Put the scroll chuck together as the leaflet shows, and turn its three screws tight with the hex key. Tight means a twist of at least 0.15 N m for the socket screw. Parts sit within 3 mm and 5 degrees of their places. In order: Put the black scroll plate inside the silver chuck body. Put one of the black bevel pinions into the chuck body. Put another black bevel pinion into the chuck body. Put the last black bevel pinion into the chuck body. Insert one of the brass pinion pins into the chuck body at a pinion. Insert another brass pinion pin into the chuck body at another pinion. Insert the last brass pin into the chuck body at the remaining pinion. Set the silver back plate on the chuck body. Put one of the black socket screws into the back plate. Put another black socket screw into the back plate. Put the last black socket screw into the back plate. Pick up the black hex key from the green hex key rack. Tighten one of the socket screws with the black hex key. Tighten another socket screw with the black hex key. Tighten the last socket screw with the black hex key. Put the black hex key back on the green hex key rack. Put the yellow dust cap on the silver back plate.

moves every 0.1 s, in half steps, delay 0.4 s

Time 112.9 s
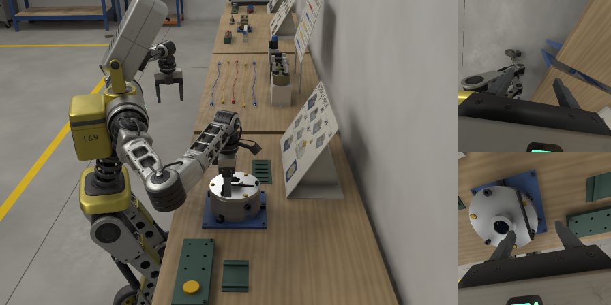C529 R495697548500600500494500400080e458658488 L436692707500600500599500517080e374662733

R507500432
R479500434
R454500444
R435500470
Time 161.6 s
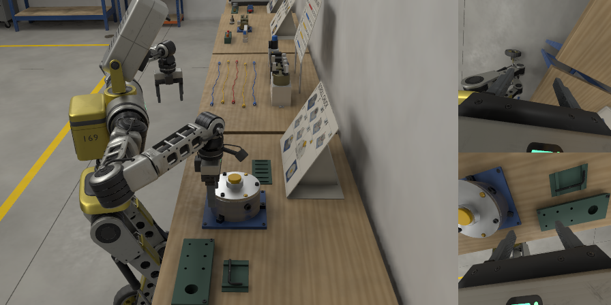C529 R485688524500600500494500400080e429649481 L436692707500600500599500517080e374663733

hold
hold
hold
hold
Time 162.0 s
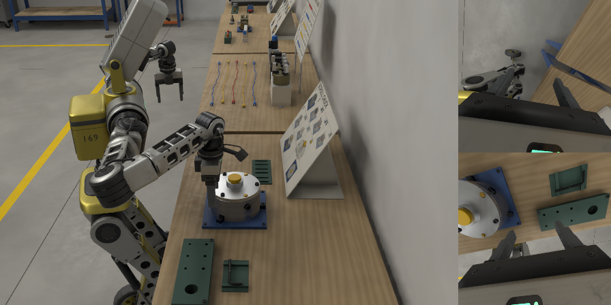C529 R485688524500600500494500400080e429649481 L436692707500600500599500517080e374663733

hold
hold
hold
hold
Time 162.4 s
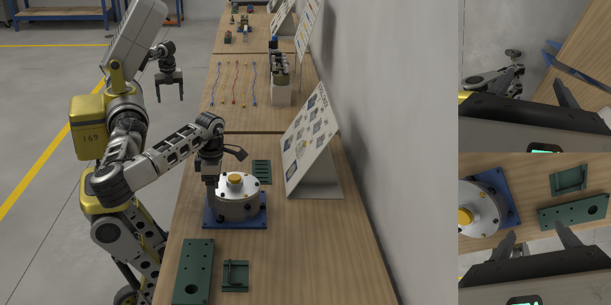C529 R485688524500600500494500400080e429649481 L436692707500600500599500517080e374663733

done
